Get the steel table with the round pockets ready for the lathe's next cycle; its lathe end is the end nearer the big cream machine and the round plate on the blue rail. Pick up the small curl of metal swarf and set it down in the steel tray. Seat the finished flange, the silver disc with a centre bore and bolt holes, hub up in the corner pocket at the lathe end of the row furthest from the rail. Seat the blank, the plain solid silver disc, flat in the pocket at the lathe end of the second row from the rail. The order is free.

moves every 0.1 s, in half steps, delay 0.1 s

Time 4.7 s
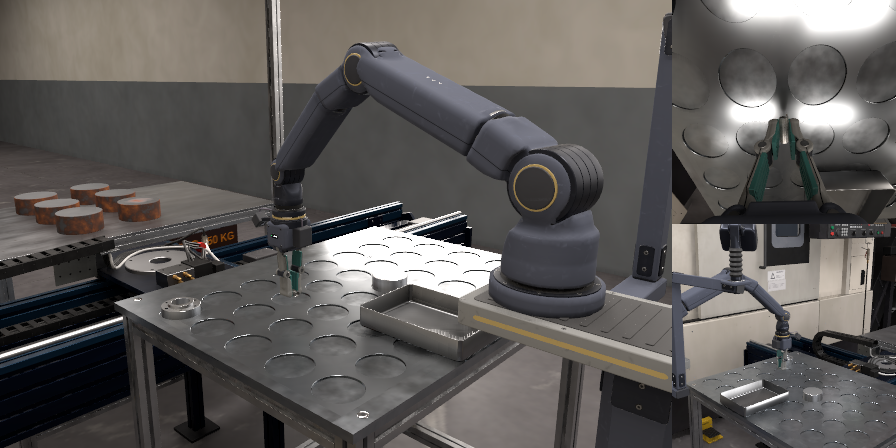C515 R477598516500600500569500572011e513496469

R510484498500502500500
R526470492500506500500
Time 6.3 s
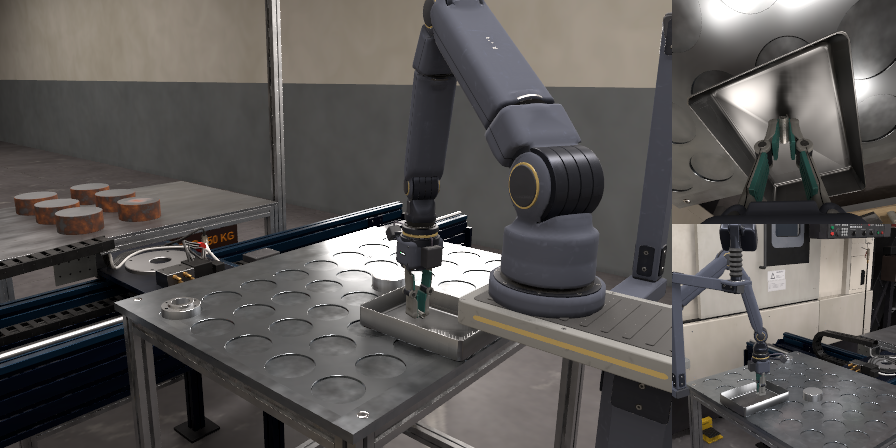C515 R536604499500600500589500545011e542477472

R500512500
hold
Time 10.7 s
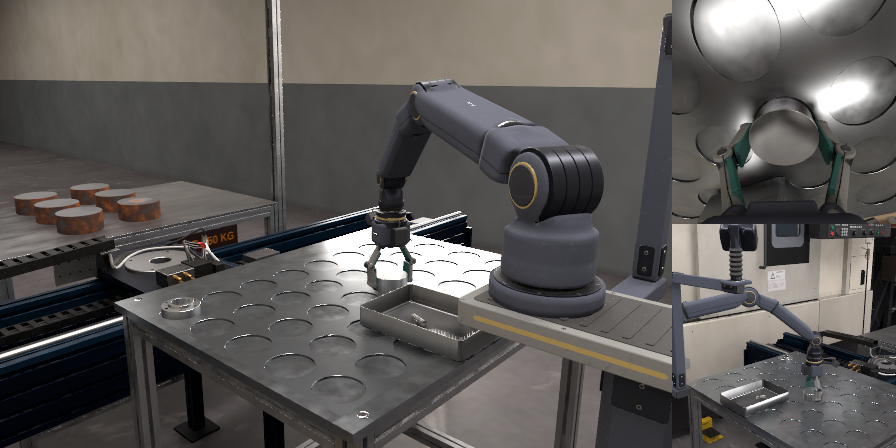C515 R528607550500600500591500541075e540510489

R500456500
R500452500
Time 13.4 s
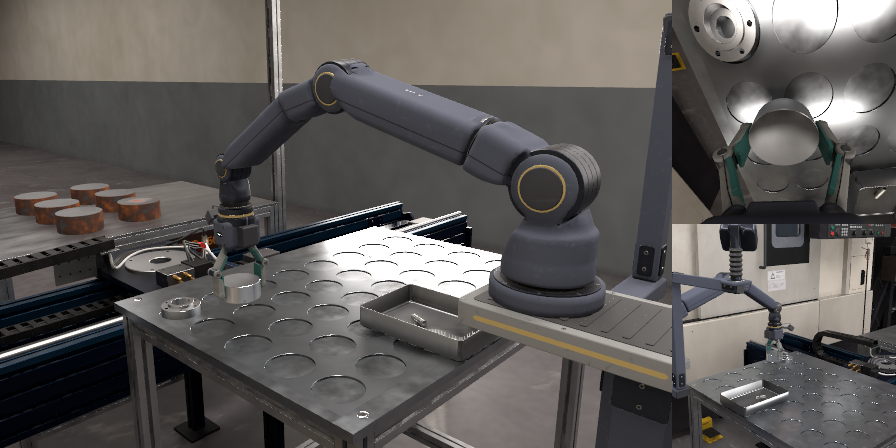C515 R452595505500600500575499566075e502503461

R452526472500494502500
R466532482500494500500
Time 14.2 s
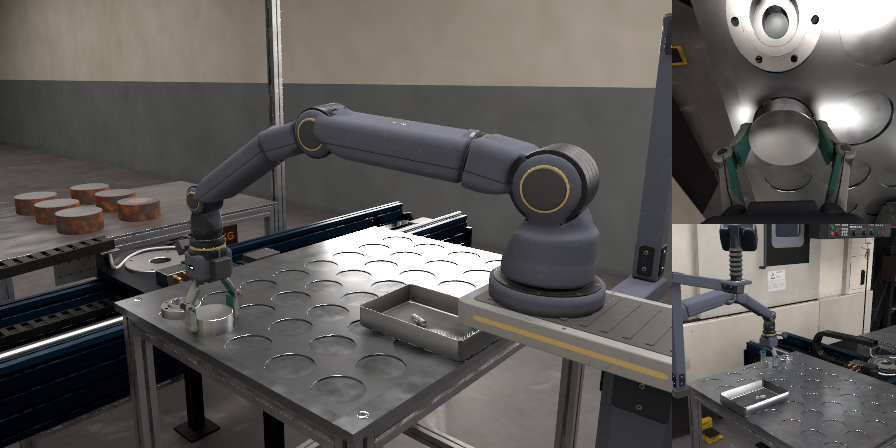C515 R442608499500600500571500570075e496518458

hold
hold
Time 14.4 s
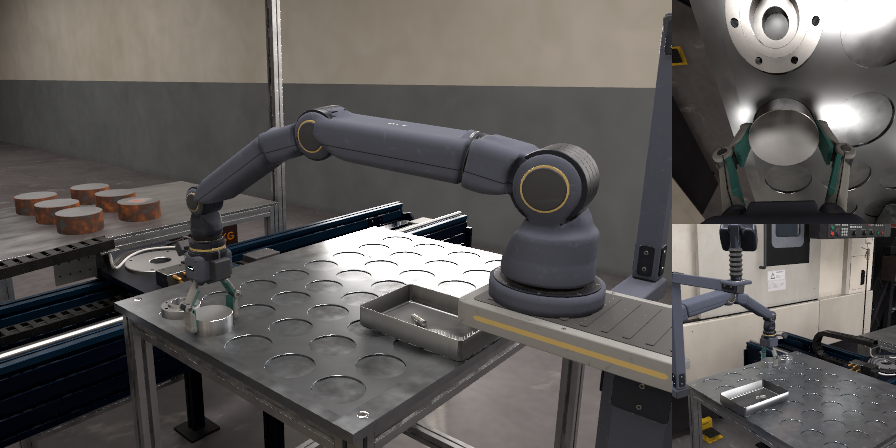C515 R441608499500600500571500570075e496519459

hold
hold
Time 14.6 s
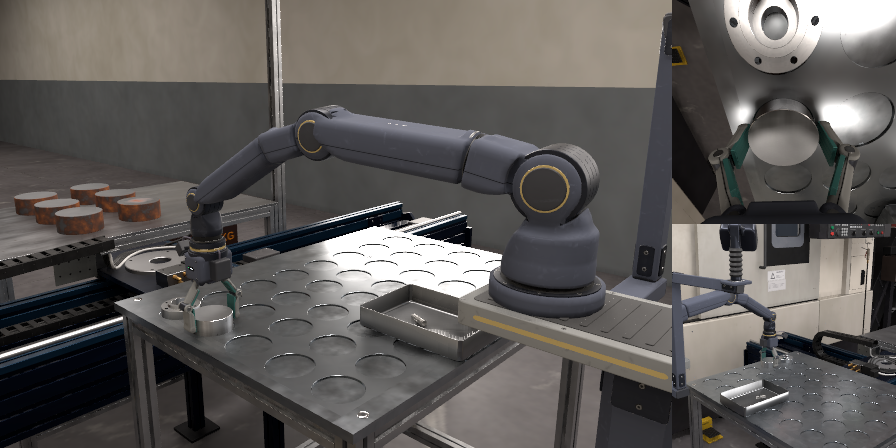C515 R442608499500600500571500570084e496519459

R500500498
hold
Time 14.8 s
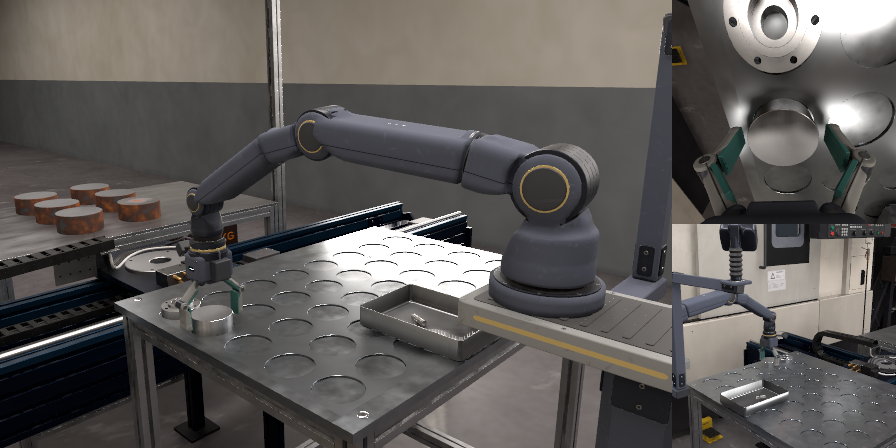C515 R442608499500600500571500570096e496519459

hold
hold
R500482500
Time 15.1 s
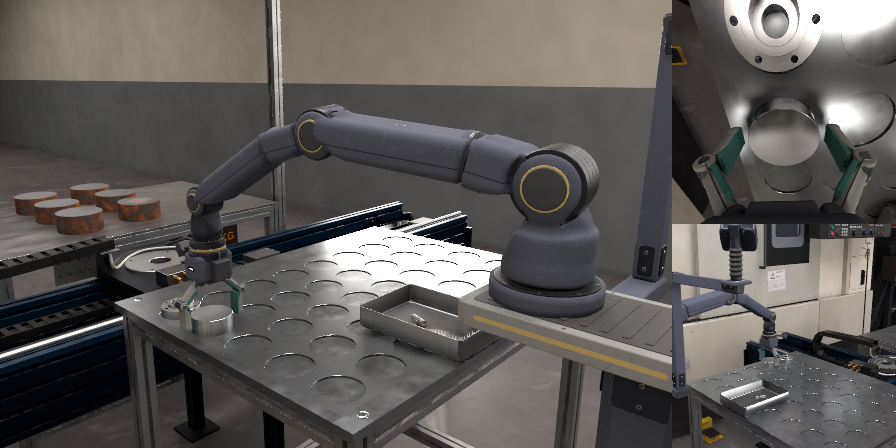C515 R442608499500600500571500570096e496518459

R498464504502500502500
R484448516510498510500
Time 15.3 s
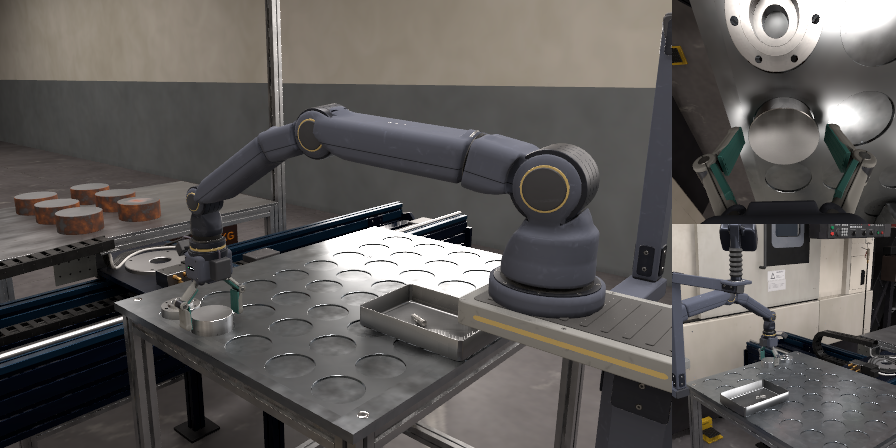C515 R442607499500600500571500570096e496517458

R470444530520496520500
R452458544524494524500
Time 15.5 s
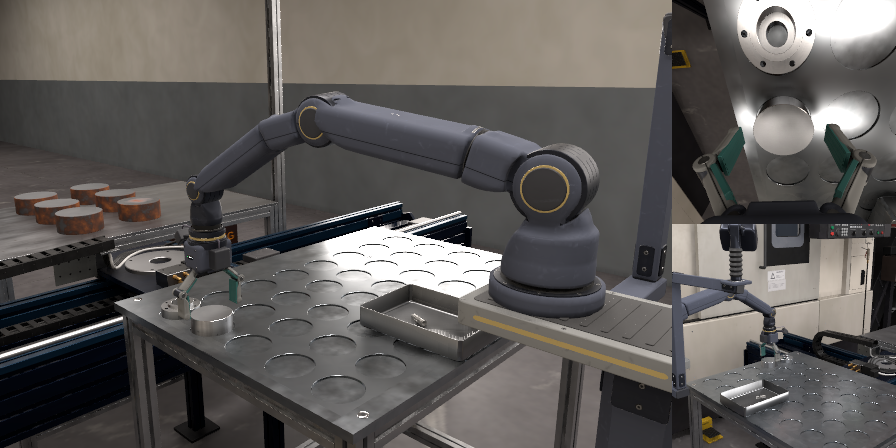C515 R440601500496600503571500570096e496512458

R440480555524494526500
R439498559524494526500
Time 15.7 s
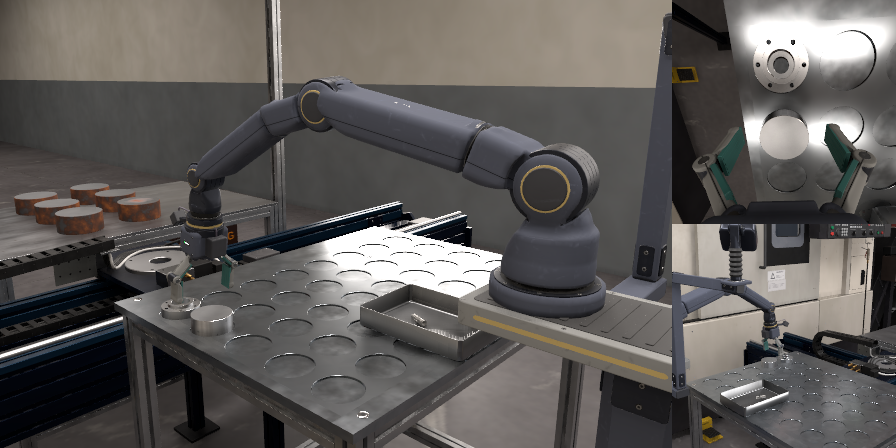C515 R435596505487598512569500572096e497509457

R444506556522496524500
R458512540518498518500
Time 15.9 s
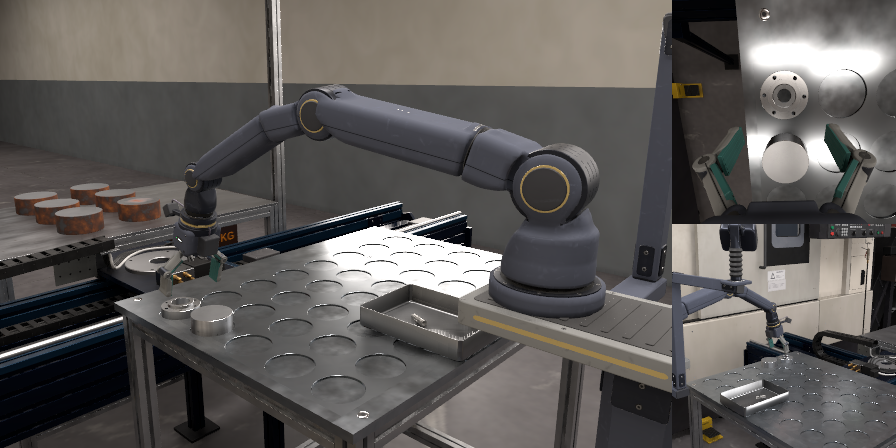C515 R428596511477595521568500574096e496513458

R476516524512498514500
R488512510506498508500
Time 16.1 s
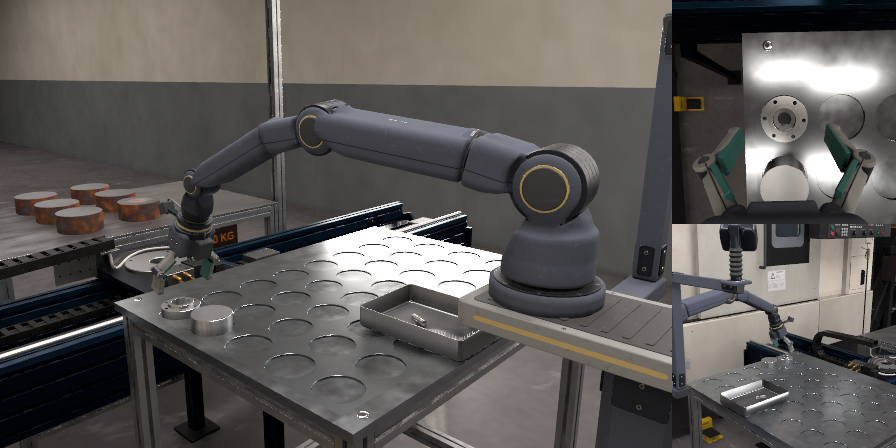C515 R424597516471592527567500574096e496518459

hold
hold
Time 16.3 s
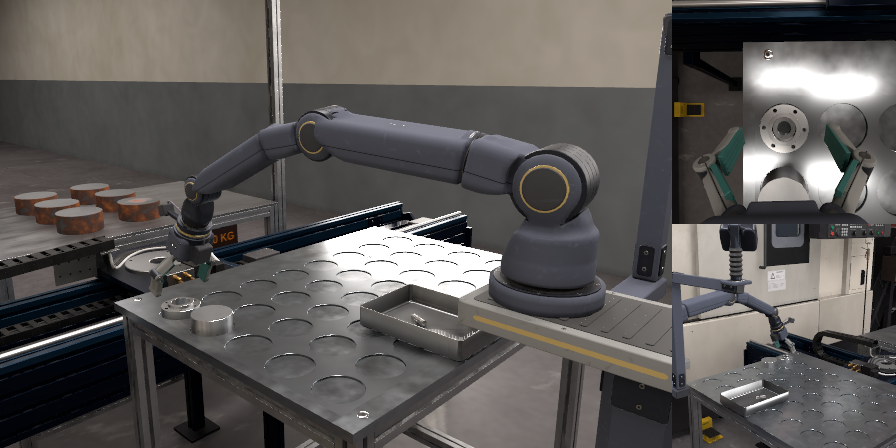C515 R422598517467590529567500575096e496519459

hold
R500516500
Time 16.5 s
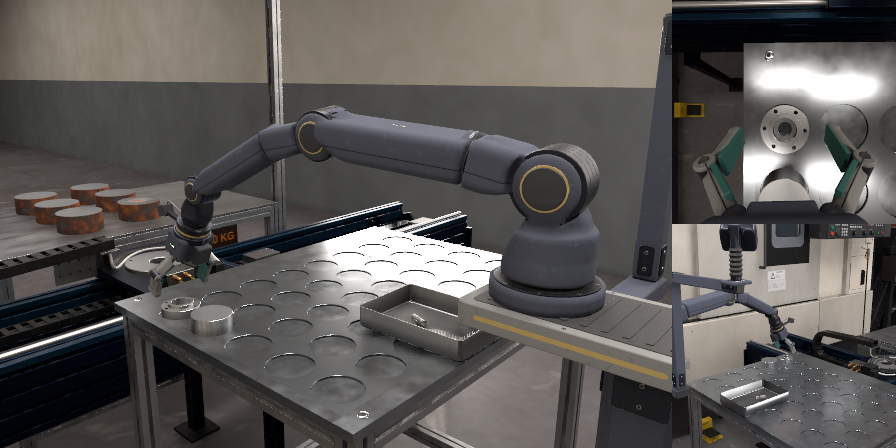C515 R422598517467590529566500575096e496519459

R502530500
R502538500
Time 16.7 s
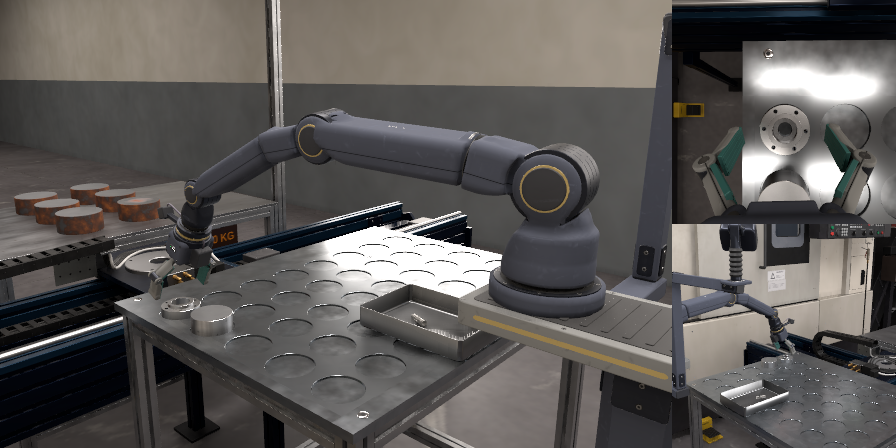C515 R422600517467590529566500575096e496520459

R500536500500500500460
R500528500500500500460
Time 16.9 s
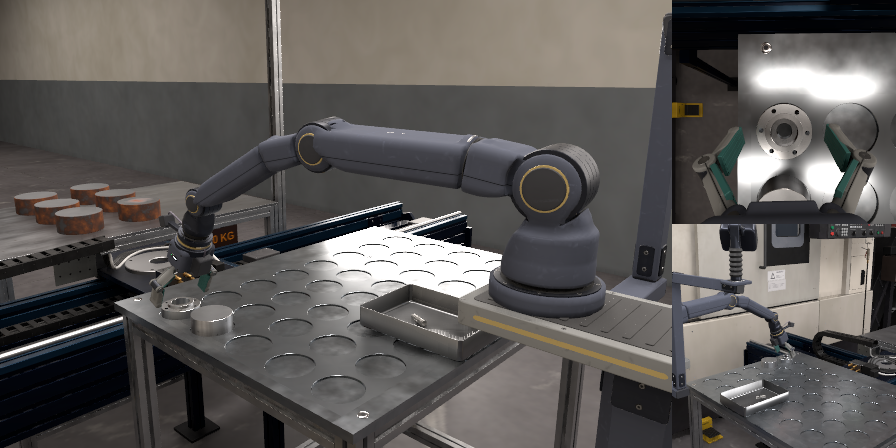C515 R422603517467590529566500575096e496523459

R500516500500500500460
R500508500
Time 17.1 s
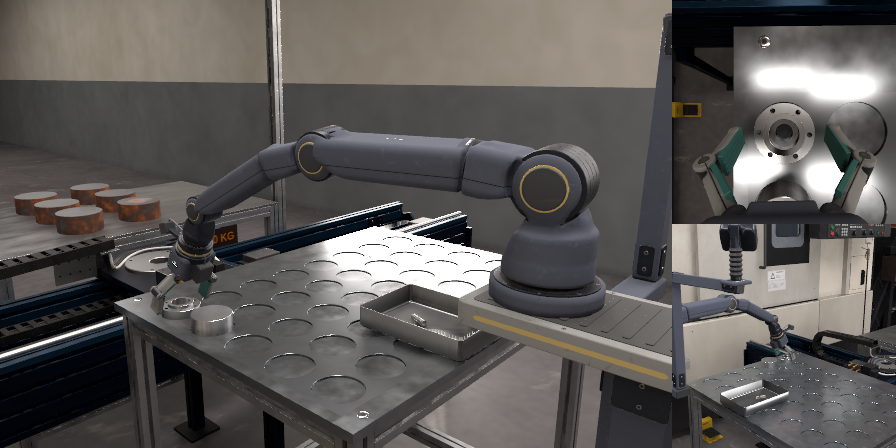C515 R422607517467590529566500575096e496526459

hold
R500500500500500500460
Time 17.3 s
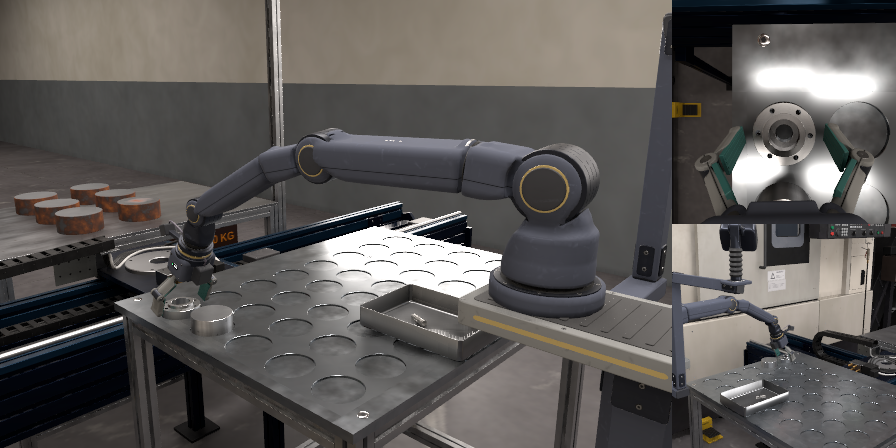C515 R422608517467590529566500575091e496527460

R500500500500500500460
R500500500500500500460
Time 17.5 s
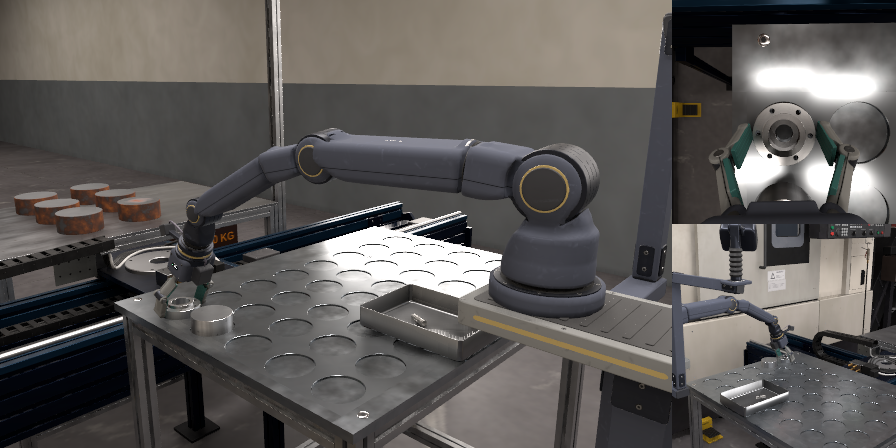C515 R422608517467590529566500575076e496527460

R500500500500500500490
R500500500500500500490
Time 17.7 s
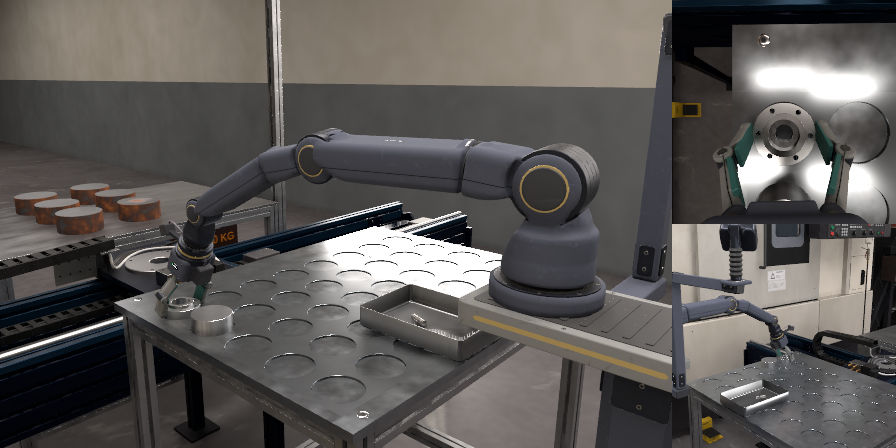C515 R422608517467590529566500575075e496527460

R500500500500500500490
hold
